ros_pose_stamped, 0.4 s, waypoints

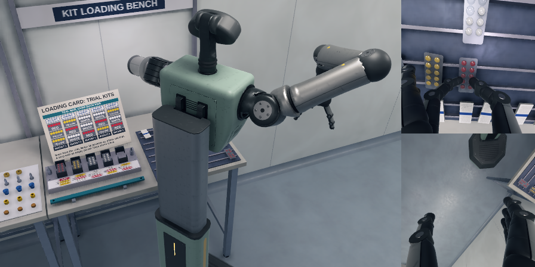R 411 -314 398, 0 0 -100, 0 100 0, 126, tips 0 -75 145, 23 74 147, 0 74 147, -23 74 147. L 432 353 32, 0 0 -100, -83 56 0, 10, tips 0 11 145, 23 -97 134, 0 -18 146, -23 -97 134. Base. Camera -956 -644 1312, 67 44 -60, 56 -83 1
right_pose: {position: {x: 0.4115, y: -0.3143, z: 0.3985}, orientation: {x: 0.000, y: -1.000, z: 0.000, w: 0.001}}
right_gripper: {position: 0.1261}
right_thumb: {thumb_x: 0.0000, thumb_y: -0.0753, thumb_z: 0.1451}
right_index: {index_x: 0.0230, index_y: 0.0736, index_z: 0.1467}
right_middle: {middle_x: 0.0000, middle_y: 0.0736, middle_z: 0.1467}
right_ring: {ring_x: -0.0230, ring_y: 0.0736, ring_z: 0.1467}
left_pose: {position: {x: 0.4317, y: 0.3529, z: 0.0321}, orientation: {x: -0.468, y: 0.884, z: 0.001, w: 0.000}}
left_gripper: {position: 0.0104}
left_thumb: {thumb_x: 0.0000, thumb_y: 0.0106, thumb_z: 0.1449}
left_index: {index_x: 0.0230, index_y: -0.0967, index_z: 0.1340}
left_middle: {middle_x: 0.0000, middle_y: -0.0176, middle_z: 0.1465}
left_ring: {ring_x: -0.0230, ring_y: -0.0967, ring_z: 0.1339}
base: {forward: 0.0000, left: 0.0000, turn_left: 0.000}

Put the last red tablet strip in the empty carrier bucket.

right_pose: {position: {x: 0.4113, y: -0.3136, z: 0.3987}, orientation: {x: 0.000, y: -1.000, z: 0.000, w: 0.000}}
left_pose: {position: {x: 0.4306, y: 0.3545, z: 0.0421}, orientation: {x: -0.468, y: 0.884, z: 0.001, w: 0.000}}
left_gripper: {position: 0.0000}
left_thumb: {thumb_x: 0.0000, thumb_y: -0.0026, thumb_z: 0.1391}
left_index: {index_x: 0.0230, index_y: -0.0861, index_z: 0.1409}
left_middle: {middle_x: 0.0000, middle_y: 0.0041, middle_z: 0.1376}
left_ring: {ring_x: -0.0230, ring_y: -0.0861, ring_z: 0.1408}
base: {forward: -0.0002, left: 0.0002, turn_left: 0.000}
